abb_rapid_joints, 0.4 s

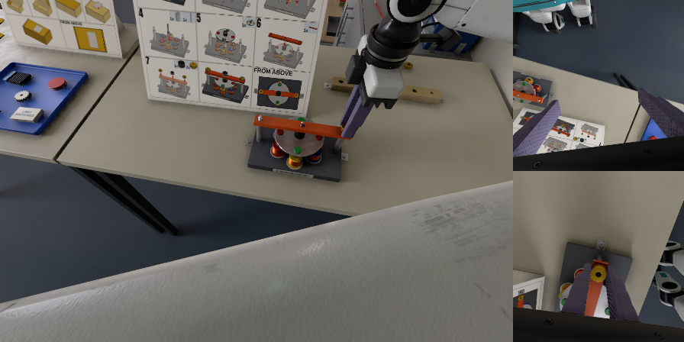R joints 82 63 -82 112 87 -92 -22, 419 -292 116, 0 0 -100, -95 32 0, 24. L joints 144 31 -102 77 -48 115 -129, 397 190 483, 0 0 -100, 0 100 0, 128. Torso joints 409. Base. Head -14 60. Camera 135 -16 511, 49 -12 -87, -24 -97 0
T_ROB_R: MoveAbsJ [82.3,62.5,-82.3,112.5,87.0,-92.1,-21.6], vmax, fine, tool0;
T_ROB_R: g_MoveTo 24.4;
T_ROB_L: MoveAbsJ [143.5,31.3,-102.3,77.1,-47.8,115.2,-129.4], vmax, fine, tool0;
T_ROB_L: g_MoveTo 128.0;
Set_torso [408.6];
Set_base [0.0,0.0,0.0];
Set_head [-13.6,60.0];

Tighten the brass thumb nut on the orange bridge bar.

T_ROB_R: MoveAbsJ [82.7,62.5,-82.8,112.4,87.1,-92.1,29.0], vmax, fine, tool0;
T_ROB_R: g_MoveTo 0.0;
T_ROB_L: MoveAbsJ [143.6,31.2,-102.3,76.8,-47.8,115.4,-129.5], vmax, fine, tool0;
Set_torso [407.2];
Set_base [0.0,0.1,0.0];
